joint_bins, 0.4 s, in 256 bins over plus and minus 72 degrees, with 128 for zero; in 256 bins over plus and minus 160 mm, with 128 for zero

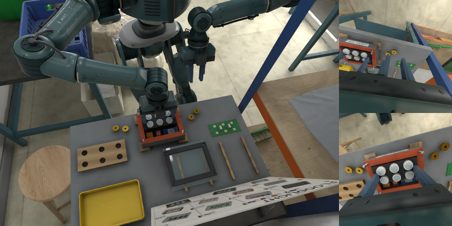R joints 97 45 -108 112 -90 75 -102, 420 -178 72, 0 1 -100, 21 98 1, 93. L joints 101 19 -99 122 -101 80 -88, 361 2 137, 29 -8 -96, 22 97 -1, 28. Torso joints 375. Base. Camera 759 -321 738, -44 24 -86, 44 90 3

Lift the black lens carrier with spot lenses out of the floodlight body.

140 143 127 135 136 135 119 207 129 128 128 128 129 128 128 66 127 128 128 128
